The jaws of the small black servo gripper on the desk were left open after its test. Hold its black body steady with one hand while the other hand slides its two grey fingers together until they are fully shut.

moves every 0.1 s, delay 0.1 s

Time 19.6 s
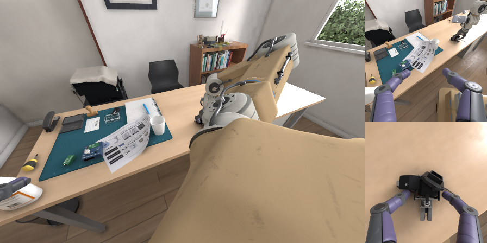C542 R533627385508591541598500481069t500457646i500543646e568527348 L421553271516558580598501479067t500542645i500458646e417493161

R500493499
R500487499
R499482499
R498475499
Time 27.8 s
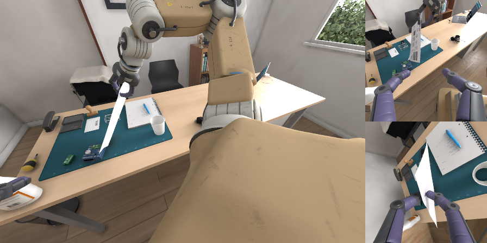C542 R433561364443577529577562489000t500492646i500507647e526504355 L421553271516557580598501479067t500542646i500458646e418493161

R500467511501505506500
R500471510501504505500
R501475508501503504500
R501481506501502503500
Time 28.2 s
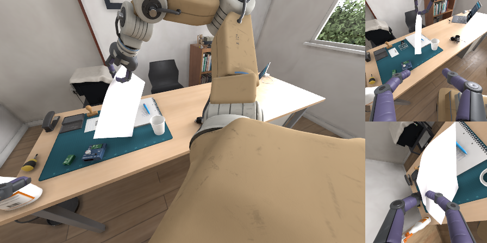C542 R432547370438571534571569485000t500492646i500507647e528502354 L421553271516557580598501479067t500542645i500458646e418493161

R501485504501502503500
R500490502
R500493500501501501500
hold
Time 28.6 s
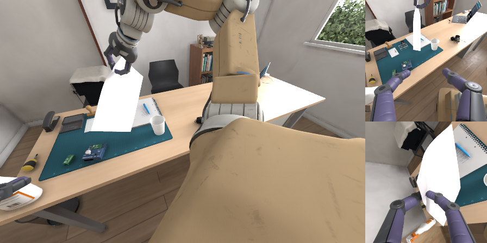C542 R432543371437569535569571484000t500492646i500507647e529501353 L421553271516558580598501479067t500542646i500458646e418493161

hold
hold
hold
hold
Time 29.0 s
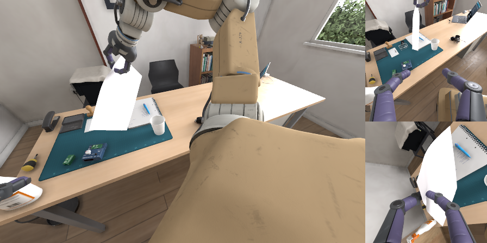C542 R432543371437569536569571484000t500492646i500507647e529501353 L421553271516558580598501479067t500542645i500458646e418493161

hold
hold
hold
hold
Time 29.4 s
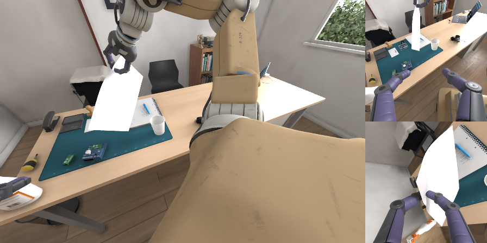C542 R432543371437569536569571484000t500492646i500507647e529501353 L421553271516558580598501479067t500542645i500458646e418493161

hold
hold
hold
hold
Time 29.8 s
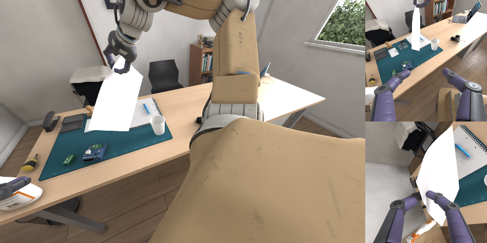C542 R432543371437569536569571484000t500492646i500507647e529501353 L421553271516558580598501479067t500542645i500458646e418493161

hold
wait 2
R502497501
R503497504500500501500
R504496508500501501500
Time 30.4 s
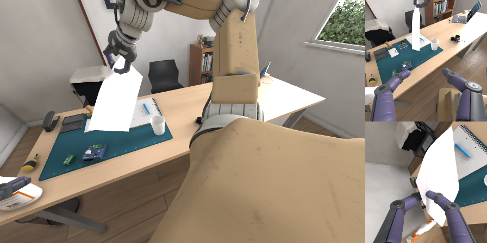C542 R433543372437569536569571484000t500492646i500507647e530502353 L421553271516557580598501479067t500542646i500458646e418493161

R505495512
R507494516501501501500
R509493520501502502500
R510492523501502503500
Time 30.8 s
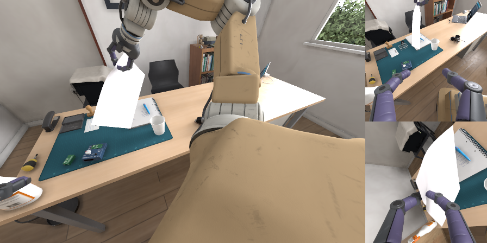C542 R435542378437568537567572483000t500492646i500507647e532504354 L421553271516557580598501479067t500542645i500458646e418493161

R511491527501503503500
R512491531501503503500
R514491535501503503500
R515492539502503503500e505515507
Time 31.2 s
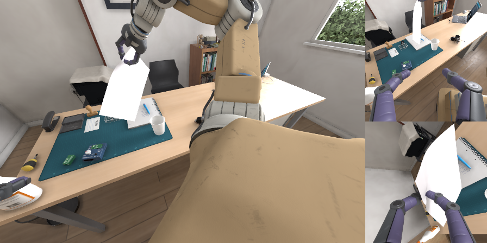C542 R439538390435565539564575482000t500492646i500507647e536508356 L421553271516557580598501479067t500542646i500458646e418493161

R516493542502504504500
R517496544502505504500
R518496546502505504500
R518498546502504504500
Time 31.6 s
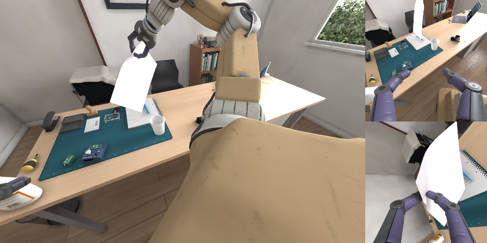C542 R445537408434561544559578480000t500492646i500507647e538514358 L421553271516557580598501479067t500542646i500458646e418493161

R517499546502504504500
R517501545502505504500
R516501543503505504500
R515503539503505504500
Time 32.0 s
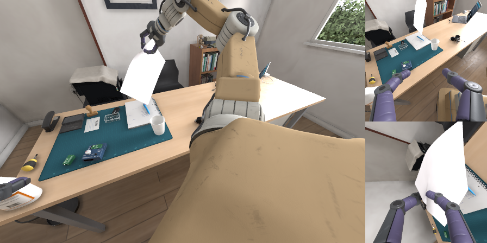C542 R452537428433557548554581478000t500492646i500507647e537516359 L421553271516557580598501479067t500542645i500458646e418493160

R514505536502504503500
R512507533502503503500
R510508530502503503500
R509509527
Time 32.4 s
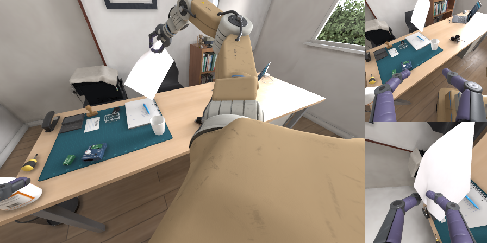C542 R457540443433553552549584477000t500492646i500507647e533517361 L421553271516557580598501479067t500542645i500458646e418493160

R508509524502502502500
R507509520
R506509517501501502500
R505507514501501502500
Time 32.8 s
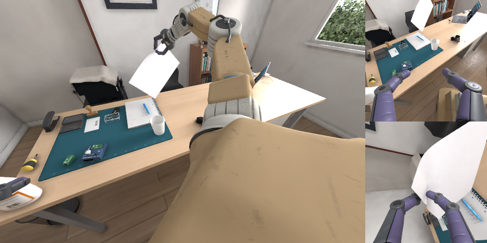C542 R460545453433551554547585478000t500492646i500507647e527519362 L421553271516558580598501479067t500542645i500458646e418493160

R504506511
R504504508501501501500
R503503505
R502501503
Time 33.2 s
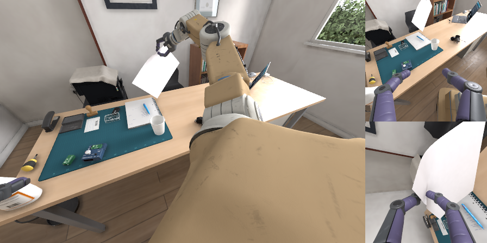C542 R462548459433549555545586478000t500492646i500507647e523521363 L421553271516558580598501479067t500542645i500458646e418493160

R501500501
hold
R501498498500501501500
hold
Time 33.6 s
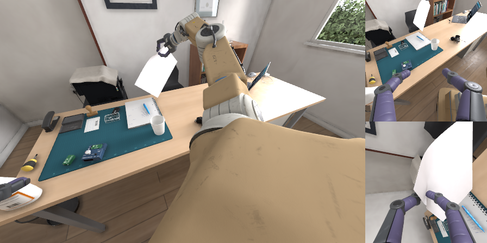C542 R462549460433549555545587478000t500492646i500507647e521522363 L421553271516558580598501479067t500542645i500458646e418493160

hold
hold
hold
R501498496
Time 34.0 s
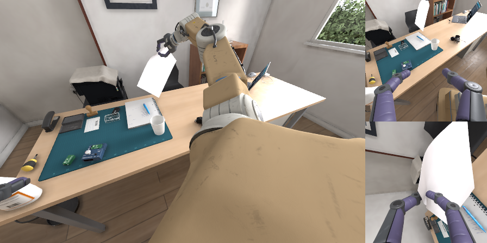C542 R462549460433549556544587477000t500492646i500507647e522522363 L421553271516558580598501479067t500542646i500458646e418493160

R502497495
hold
hold
hold
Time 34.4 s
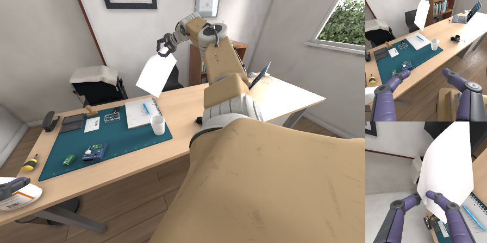C542 R462548459433549556544587477000t500492646i500507647e523522363 L421553271516558580598501479067t500542645i500458646e418493160

hold
hold
R501498497
hold
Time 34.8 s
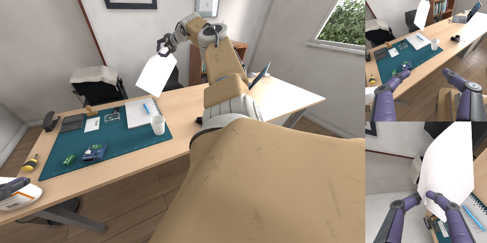C542 R462548459433549556544587477000t500492646i500507647e523522363 L421553271516558580598501479067t500542646i500458646e418493160

hold
hold
hold
hold
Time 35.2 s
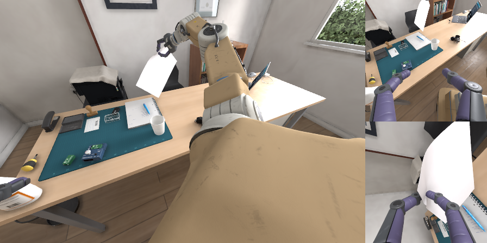C542 R462548459433549556544587477000t500492646i500507647e523522363 L421553271516558580598501479067t500542646i500458646e418493160

hold
R502501497
R504504496
R507508495
R510511494
R514513493500499499500
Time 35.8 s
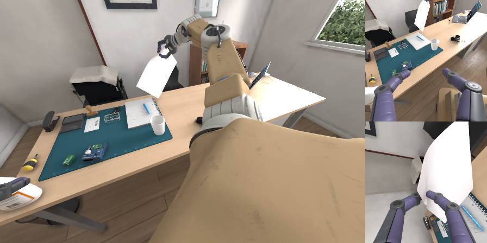C542 R464552459433549556544587477000t500492646i500507647e528524363 L421553271516558580598501479067t500542646i500458646e418493160

R518515491500498498500
R522516489499498497500
R526517488499498496500
R527518488499497496500
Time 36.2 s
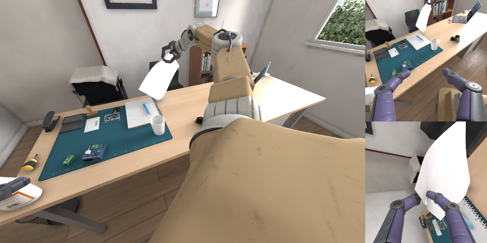C542 R471559456433551554548585478000t500492646i500507647e537528363 L421553271516558580598501479067t500542646i500458646e418493160

R527519488498497497500
R529521488498498497500
R530522487499498496500
R529524486499498496500
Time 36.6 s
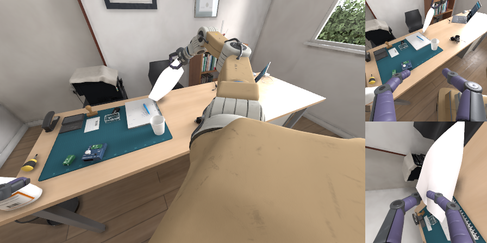C542 R482568452434555551552583478000t500492646i500507647e543538363 L421553271516557580598501479067t500542645i500458646e418493160

R528525485498498496500e502530500
R528527485498498496500
R530528485498498496500
R528528486
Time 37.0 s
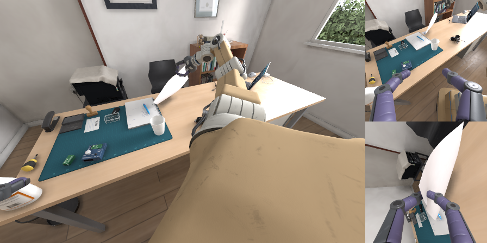C542 R494580447435559547557579479000t500492646i500507647e544550362 L421553271516557580598501479067t500542646i500458646e417493160

R528528487499500498500e515523492
R529529488499501498500e519520490
R528528488499501498500e518517489
R527528489e517514489
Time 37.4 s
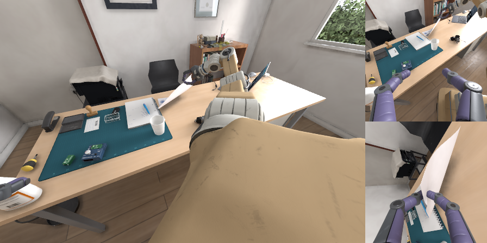C542 R504591443436561547558578478000t500492646i500507647e551559358 L421553271516558580598501479067t500542646i500458646e417493160

R525528489499500499500e516511488
R523527490e515508489
R521526491500500499500e515507488
R519526492e513506489
